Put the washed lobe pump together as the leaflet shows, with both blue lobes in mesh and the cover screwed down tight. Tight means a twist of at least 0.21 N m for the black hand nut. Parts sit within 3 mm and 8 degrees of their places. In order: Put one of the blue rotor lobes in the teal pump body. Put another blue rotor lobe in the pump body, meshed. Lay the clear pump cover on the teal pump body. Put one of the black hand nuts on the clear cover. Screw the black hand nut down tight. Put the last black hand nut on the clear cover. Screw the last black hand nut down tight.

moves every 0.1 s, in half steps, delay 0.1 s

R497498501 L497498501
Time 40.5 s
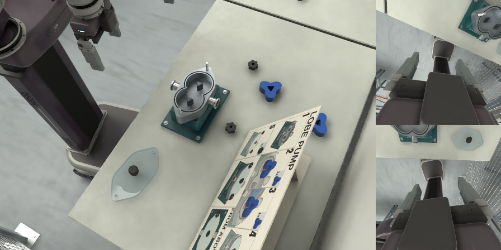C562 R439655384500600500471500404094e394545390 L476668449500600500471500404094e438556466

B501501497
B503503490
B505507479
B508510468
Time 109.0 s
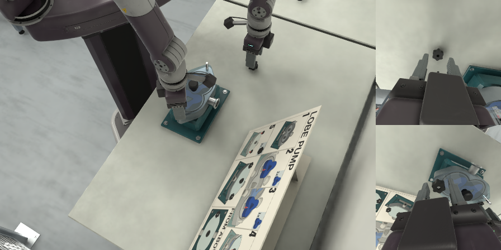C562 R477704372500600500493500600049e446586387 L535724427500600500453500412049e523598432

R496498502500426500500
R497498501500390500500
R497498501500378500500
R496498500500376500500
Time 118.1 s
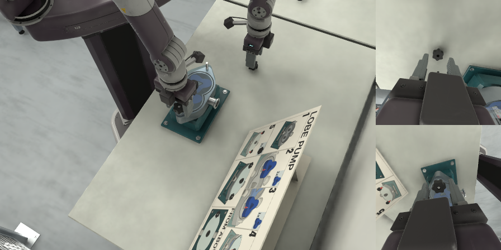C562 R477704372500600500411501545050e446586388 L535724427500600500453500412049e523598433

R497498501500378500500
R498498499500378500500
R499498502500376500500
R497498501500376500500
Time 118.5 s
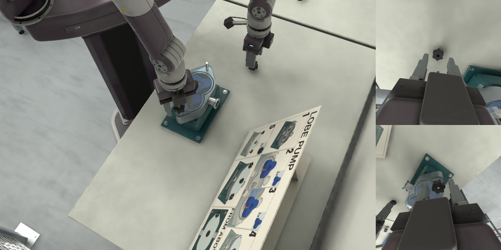C562 R477704372501600500409501459050e446586388 L535724427500600500453500412049e523598433

R497498501500378500500
R497498501500378500500
R496498502498376499500
R496498502498378499500
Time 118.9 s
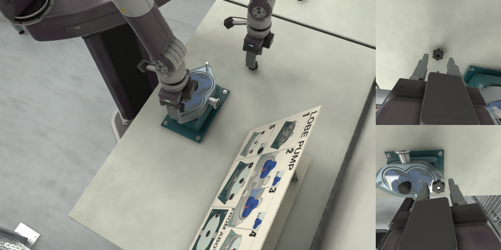C562 R477704372500600501476501403050e446586387 L535724427500600500453500412049e523598433

R497498501500404500500
R497498501500450500500
hold
hold
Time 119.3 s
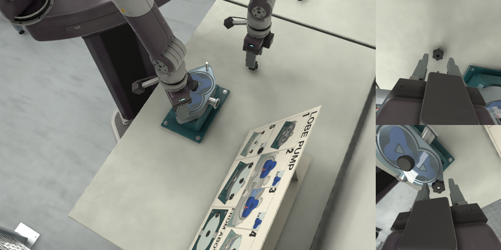C562 R477704372500600501541501409050e445586387 L535724427500600500453500412049e523598433

hold
hold
R497498501500500500495
hold
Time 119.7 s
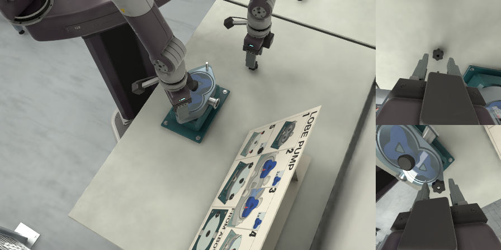C562 R477704372500600500541500409048e445586388 L535724427500600500453500412049e523598433

R497500501500500500495
hold
R497498501500500500495
hold
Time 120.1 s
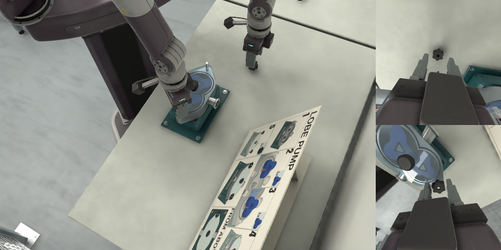C562 R477704372500600501541500409035e446587387 L535724427500600500453500412049e523598433

R497498501498500499495
hold
R497498501500500500495
hold
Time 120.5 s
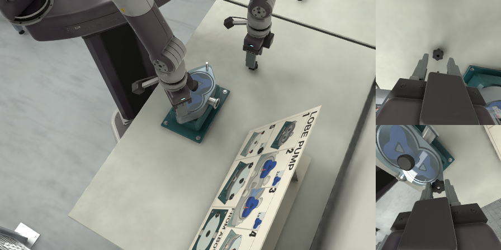C562 R477704372500600500541500409032e445586388 L535724427500600500453499412049e523598433

hold
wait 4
R497498501500508500500
R497498501500520500500
R497498501500528500500
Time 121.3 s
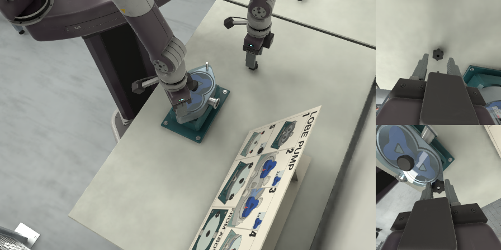C562 R477704372500600500537500407032e446586388 L535724427500600500453499412049e523598433

R497498501500532500500
R497498501500532500500
R497498501500532500500
R497498501500532500500
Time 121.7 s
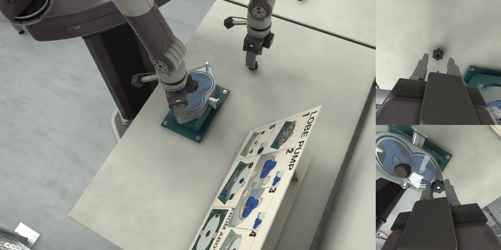C562 R477704372500600500516500401032e445586388 L535724427500600500453499412049e523598433

R497498501500532500500
R497498501500530500500
R497498501500530500500
R497498501500532500500
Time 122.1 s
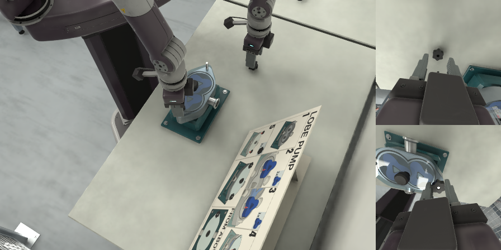C562 R477704372500600500492500400032e445586388 L535724427500600500453499412049e523598432

R497498501500532500500
R497498501500532500500
R497498501500532500500
R497498501500532500500
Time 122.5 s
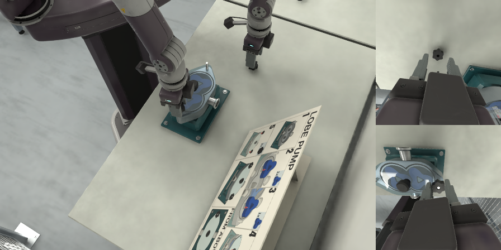C562 R477704372500600500469500405032e445586388 L535724427500600500453499412049e523598432

R497498501500530500500
R497498501500530500500
R497498501500532500500
R497498501500526500500
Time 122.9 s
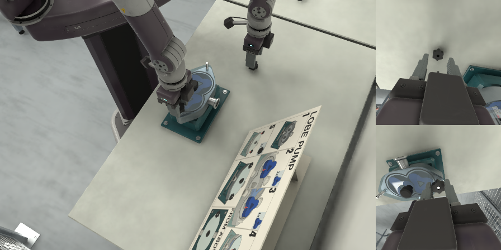C562 R477704372500600500448500414032e445586388 L535724427500600500453499412049e523598432

hold
hold
hold
R497498501500518500500
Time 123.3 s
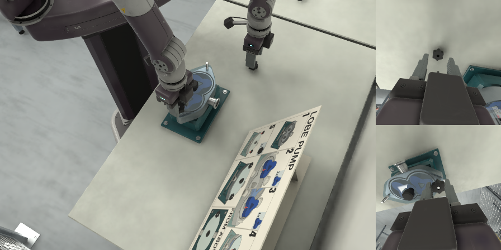C562 R477704372500600500441500419032e445586388 L535724427500600500453499412049e523598432

R497498501501550498500
R497498501501572498500
R497498501500578500500
R499498502500582500500
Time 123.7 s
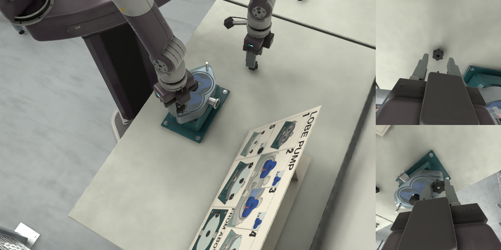C562 R477704372500600500416500446032e445586388 L535724427500600499453499412049e523598432

R499498502501580498500
R497498501501580498500
R497498501500582500500
R497498501500582500500
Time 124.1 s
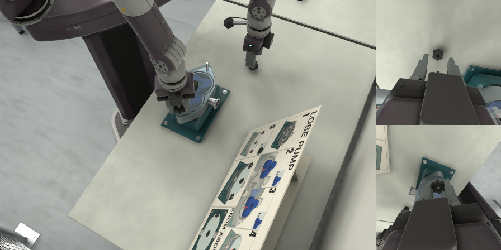C562 R477704372500600500400500502032e445586388 L535724427500600500453499412049e523598432

R499498502501580498500
R499498502501580498500
R499498502500582500500
R497498501500582500500
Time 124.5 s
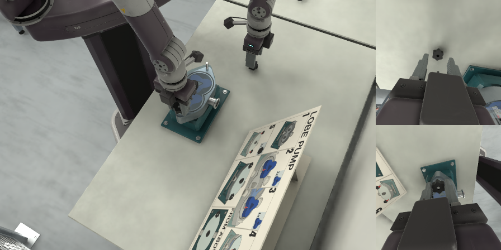C562 R477704372500600500414500552032e445587388 L535724427500600500453500412049e523598432

R497498501501580498500
R497498501500580500500
R497498501500580500500
R497498501500576500500
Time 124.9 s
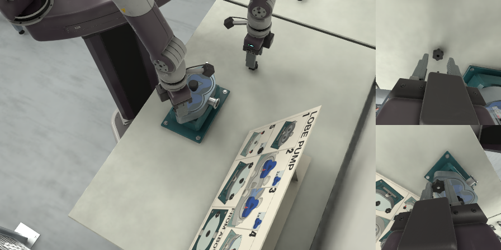C562 R477704372500600500464500593032e445587388 L535724427500600500453499412049e523598433

R497498501500550500500
hold
hold
hold
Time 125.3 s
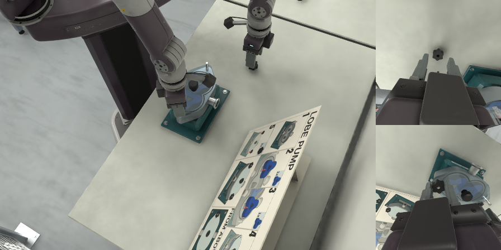C562 R477704372500600500493500600032e446587388 L535724427500600500453500412049e523598433

R497498501500500500518
hold
hold
hold
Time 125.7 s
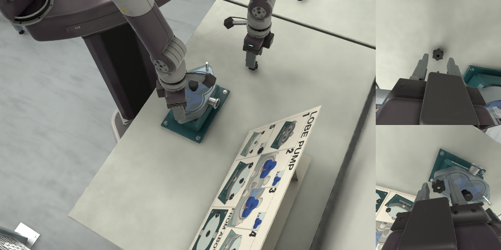C562 R477704372500600500493500600050e446587388 L535724427500600500453500412049e523598433

hold
R497498501500474500500
R496498502500426500500
R496498502500390500500
R497498501498378499500
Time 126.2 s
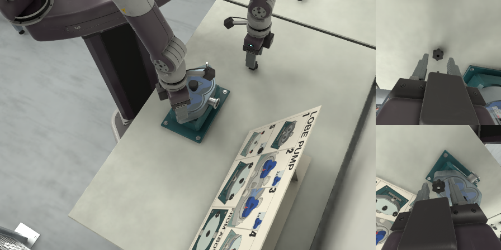C562 R477704372500600500459500591050e445587388 L535724427500600500453500412049e523598433

R497500501498378499500
R497500501500378500500
R497498501500378500500
R497498501500378500500
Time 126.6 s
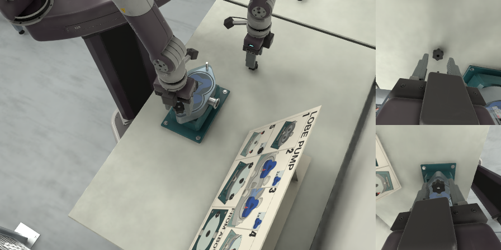C562 R477704372501600500403501525050e445587388 L535724427500600500453499412049e523598433

R497498501500378500500
R497498501500376500500
R496498502500376500500
R496500502500378500500
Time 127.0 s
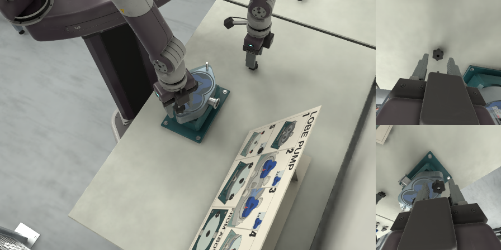C562 R477704372501600500420501440050e445587388 L535724427500600500453500412049e523598433

R497500501500378500500
R497498501498378499500
R497498501498404499500
R496498502500452500500
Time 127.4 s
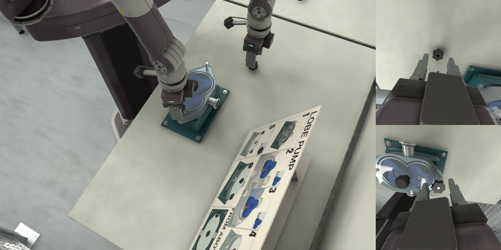C562 R477704372501600500495501400050e445587388 L535724427500600500453500412049e523598433

hold
R499498502500500500500
hold
hold
R497498501
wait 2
